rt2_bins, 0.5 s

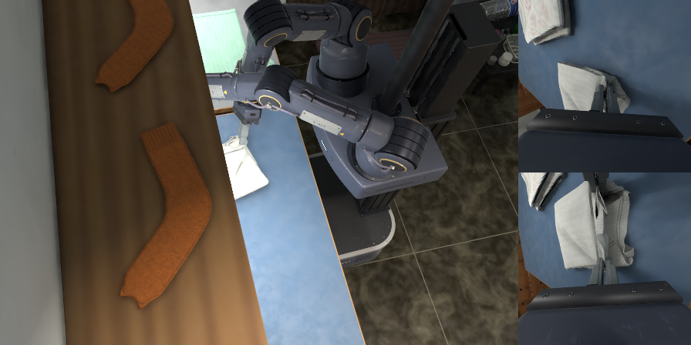R 388 -69 44, 24 55 -80, 9 -83 -55, 4. L 521 -53 44, -5 55 -84, 10 -83 -55, 4. Base. Camera 642 691 1450, -18 -41 -90, -96 27 7

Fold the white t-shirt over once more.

0 129 125 126 130 128 128 255 128 125 126 130 127 127 248 128 128 128
